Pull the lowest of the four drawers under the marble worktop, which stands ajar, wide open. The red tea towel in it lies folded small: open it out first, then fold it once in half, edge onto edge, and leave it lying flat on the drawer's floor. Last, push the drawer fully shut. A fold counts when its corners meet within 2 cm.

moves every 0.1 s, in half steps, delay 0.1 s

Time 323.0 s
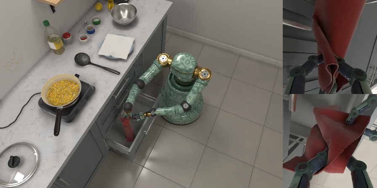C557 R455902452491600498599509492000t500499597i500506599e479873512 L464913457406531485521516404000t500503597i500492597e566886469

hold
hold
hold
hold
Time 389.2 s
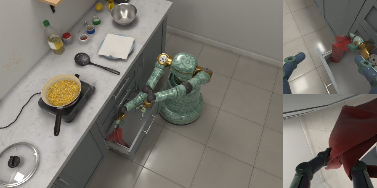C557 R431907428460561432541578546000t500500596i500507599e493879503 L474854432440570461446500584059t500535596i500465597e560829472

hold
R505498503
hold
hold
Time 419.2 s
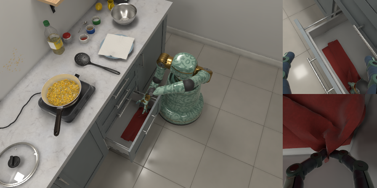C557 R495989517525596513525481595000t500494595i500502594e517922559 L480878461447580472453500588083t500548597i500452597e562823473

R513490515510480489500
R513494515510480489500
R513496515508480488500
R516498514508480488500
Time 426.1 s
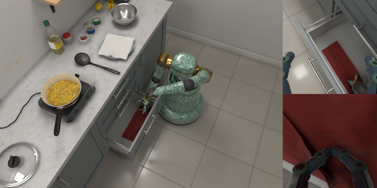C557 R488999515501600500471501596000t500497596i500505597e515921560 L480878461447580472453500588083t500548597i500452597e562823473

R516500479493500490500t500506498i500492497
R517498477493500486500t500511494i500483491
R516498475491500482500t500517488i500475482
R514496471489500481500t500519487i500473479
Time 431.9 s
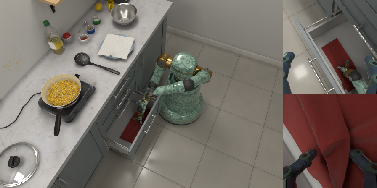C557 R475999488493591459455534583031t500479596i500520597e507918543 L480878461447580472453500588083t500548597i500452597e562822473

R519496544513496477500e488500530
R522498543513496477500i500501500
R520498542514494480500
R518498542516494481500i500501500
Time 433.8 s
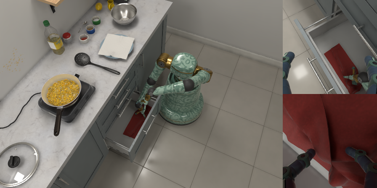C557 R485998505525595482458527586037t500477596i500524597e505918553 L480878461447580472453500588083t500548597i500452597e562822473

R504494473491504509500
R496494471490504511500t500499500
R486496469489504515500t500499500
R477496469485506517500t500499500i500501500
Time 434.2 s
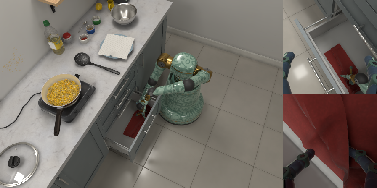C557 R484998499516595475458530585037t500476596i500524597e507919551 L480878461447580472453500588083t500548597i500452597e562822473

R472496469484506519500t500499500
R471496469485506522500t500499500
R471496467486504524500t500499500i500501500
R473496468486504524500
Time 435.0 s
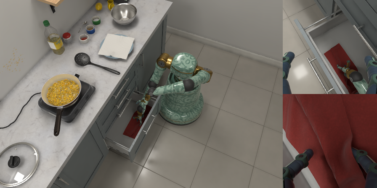C557 R471998485483588456452531582039t500475596i500525597e507918542 L480878461447580472453500588083t500548597i500452597e562822473

R482498478494500517500
R486496482496500514500
R493496490
hold
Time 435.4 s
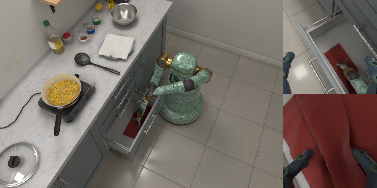C557 R468998481474585453449529581039t500475596i500525597e506915535 L480878461447580472453500588083t500548597i500452597e562822473

hold
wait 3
R501494503
hold
hold
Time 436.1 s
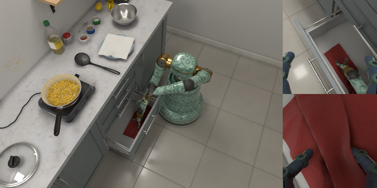C557 R467998481474585453449529581039t500475596i500525597e506916536 L480878461447580472453500588083t500548597i500452597e562822473

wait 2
R496490494499500502500
R489484486496500503500
R487482481496500503500
R488480479496500503500
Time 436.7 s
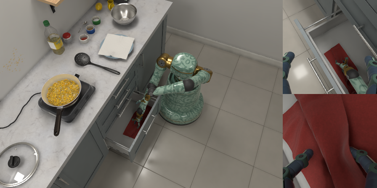C557 R466996479473584452449530581039t500475596i500525597e504914534 L480878461447580472453500588083t500548597i500452597e562822473

R492478479496500500500
R495478478494500499500
R499476478493500501500
R504478478
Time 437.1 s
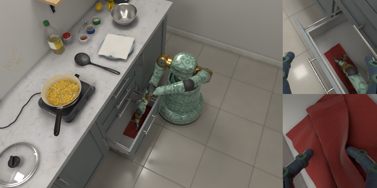C557 R464992473473582449449533579039t500475596i500525597e504913532 L480878461447580472453500588083t500548597i500452597e562822473

R508482479498500499500
R508484482496500498500
R507488490
hold
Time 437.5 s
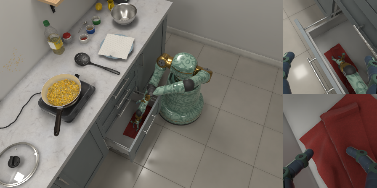C557 R465989469474581447449535579039t500475596i500525597e504913531 L480878461447580472453500588083t500548597i500452597e562822473

hold
hold
hold
R507492512503500495500t500501500i500499500
R511486527506500492500
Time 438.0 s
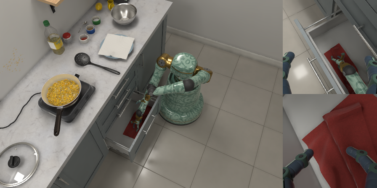C557 R465989470475581448450535579039t500475596i500525597e505914533 L480878461447580472453500588083t500548597i500452597e562822473

R518482546509498486500e510524569
R527480561510498483500e507522579
R534484569513498477500
R534492573516498475500
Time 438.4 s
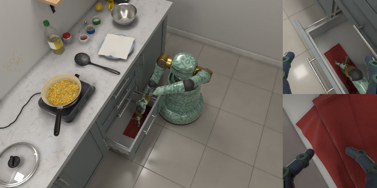C557 R471986482487588454453535581038t500476596i500524597e507919549 L480878461447580472453500588083t500548597i500452597e562822473

R536502574519496474500
R537510572521494474500
R536516565521494474500
R533520557521494474500
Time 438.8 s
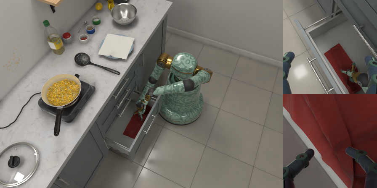C557 R479988498506595468457531585038t500476596i500524597e508919558 L480878461447580472453500588083t500548597i500452597e562822473

R527522546518494475500
R522520533516494481500
R514510518510496489500
hold
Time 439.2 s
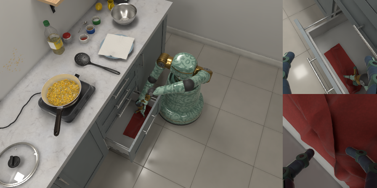C557 R483993505520596479458528586038t500476596i500524597e507919558 L480878461447580472453500588083t500548597i500452597e562823473

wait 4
R500500500
R500502500
hold
hold
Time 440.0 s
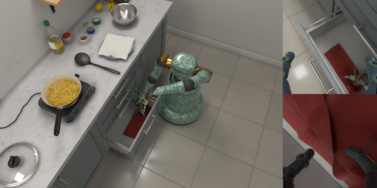C557 R483993505521596480458527586038t500476596i500524597e506919558 L480878461447580472453500588083t500548597i500452597e562823473

hold
R503510499501498498500
R506520496502498496500
R511520492
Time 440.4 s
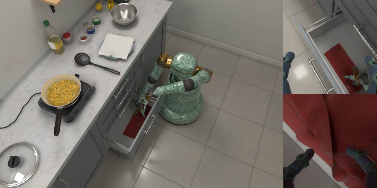C557 R484996505522596481457527586038t500476596i500524597e506919555 L480878461447580472453500588083t500548597i500452597e562823473

R511514485t500499500i500501500
R511506476496502505500
R506500468491504509500
R494498466487504514500
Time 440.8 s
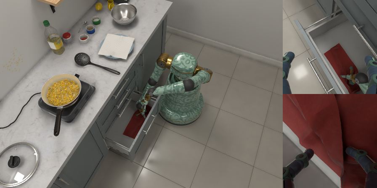C557 R486998500519595477458529586039t500475596i500525597e508919551 L480878461447580472453500588083t500548597i500452597e562822473

R482496467485506517500
R473496468486506520500
R470496466487506523500
R470496466487504523500
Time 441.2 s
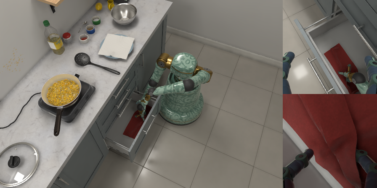C557 R480998492504594467457532584039t500475596i500525597e508919548 L480878461447580472453500588083t500548597i500452597e562822473

R472496465485504522500
R475498468490502517500
R476500471492502512500t500499500i500501500
R483502479
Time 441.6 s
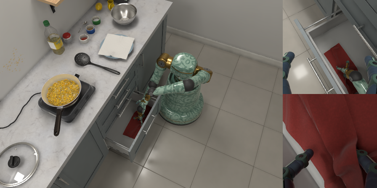C557 R474998485492591459454533583040t500475596i500525597e507917541 L480878461447580472453500588083t500548597i500452597e562822473

R492502489
R498502499501500498500
R504500506503498495500
R511498519506498492500i500502501
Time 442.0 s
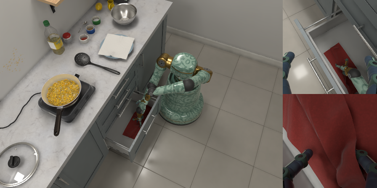C557 R473999484493591459455533583039t500474596i500524596e505915537 L480878461447580472453500588083t500548597i500452597e562822473

R516498527509498491500i500503501
R519498535508498488500i500504501
R520498538509498486500t500499500i500505501
R522498539509498485500i500506501
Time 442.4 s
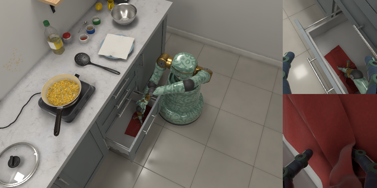C557 R476999490501594465456532584038t500474596i500523597e506918543 L480878461447580472453500588083t500548597i500452597e562823473

R522498539508498484500i500507501
R519498535506498487500
R517498530506498492500i500508500
R512500521505498494500i500508500e494500513
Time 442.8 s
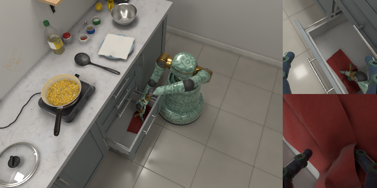C557 R480999497510595470458531585041t500473596i500525597e507919549 L480878461447580472453500588083t500548597i500452597e562823473

R507498512504498495500i500508500
R504494506i500508500
R504492502
R502492501i500505500
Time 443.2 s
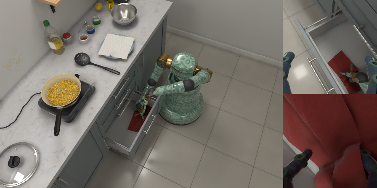C557 R481998499512595472458530585047t500473596i500531597e506919551 L480878461447580472453500588083t500548597i500452597e562823473

Ri500501500
Ri500496500
Ri500495500
hold
Ri500497500
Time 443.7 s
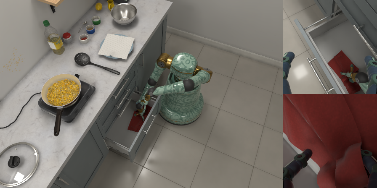C557 R481998499512595472458531585044t500473596i500528597e506919552 L480878461447580472453500588083t500548597i500452597e562823473

hold
R497498496499500502500t500499500i500499500
R490496489495502506500
R485496480490504513500t500503500i500496500
R480496473487504518500t500508499i500489498
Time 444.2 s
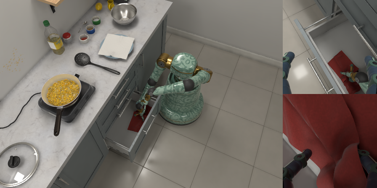C557 R479998497509595469457531585044t500472596i500527597e506919550 L480878461447580472453500588083t500548597i500452597e562823473

R475498468487504523500t500501500i500498500
R473498468487504523500t500507499i500490499
R471498467487504523500t500502500i500498500
R473500468489502524500t500508499i500490498
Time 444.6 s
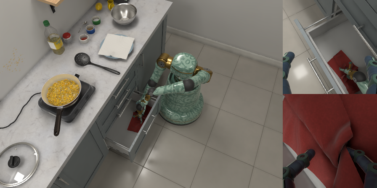C557 R473998490493591460455533583030t500478596i500519596e506918545 L480878461447580472453500588083t500548597i500452597e562823473

R477500469491502524500t500500501i500502501
R480498473492502521500
R483496479493500514500t500499501i500503502
R488496483496500509500i500501500
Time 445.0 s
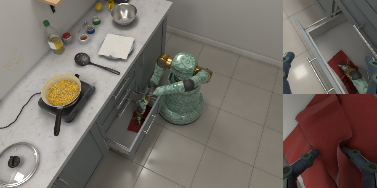C557 R468998483479586454451531581027t500480596i500519597e505916538 L480878461447580472453500588083t500548597i500452597e562822473

R493494488497500505500t500503499i500496499
R496494494t500507498i500489497
R499494497t500505500i500495500
R502492496t500502500i500497500
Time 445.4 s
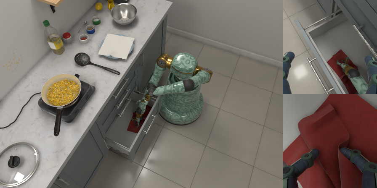C557 R466998481476585453450531581018t500485595i500513595e504914534 L480878461447580472453500588083t500548597i500452597e562822473

R502492496t500506499i500493498
Rt500504501i500497501
Rt500503501i500497501
R501494503t500503501i500499502
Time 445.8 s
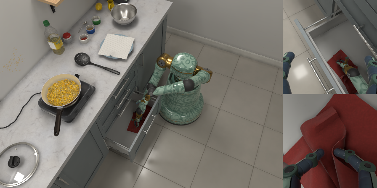C557 R466997480476585453450531581008t500490596i500509596e504914533 L480878461447580472453500588083t500548597i500452597e562822473

Rt500505500i500496501
R500496504t500505500i500495500
R500496504t500505500i500494500
Rt500505500i500494500
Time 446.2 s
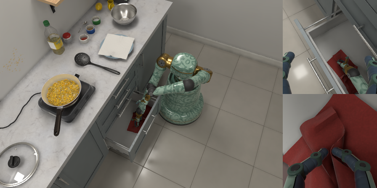C557 R466997480476585453450531581001t500494596i500506597e503914534 L480878461447580472453500588083t500548597i500452597e562822473

Rt500505500i500494500
Rt500506499i500493499
Rt500505498i500494497
Rt500510495i500484492
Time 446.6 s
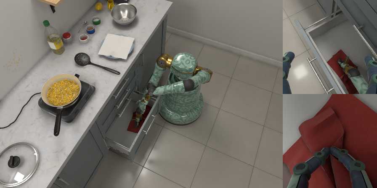C557 R465997481476585453450531581000t500496598i500505599e503914534 L480878461447580472453500588083t500548597i500452597e562822473

Rt500515491i500477486
Rt500516490i500476484
hold
Rt500515491
hold
R497490507t500509494i500481488
R493484514t500502498i500491495
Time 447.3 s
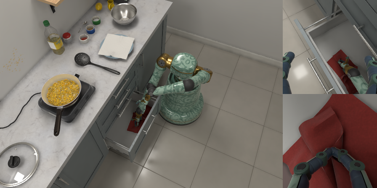C557 R465997481476585453450531581000t500499596i500504598e504915535 L480878461447580472453500588083t500548597i500452597e562822473

R492474523502500501500t500488500i500508498
R493464530504500500500t500494500i500502498
R495460533504500495500t500488500i500512499
R502460534502500490500t500496500i500505500
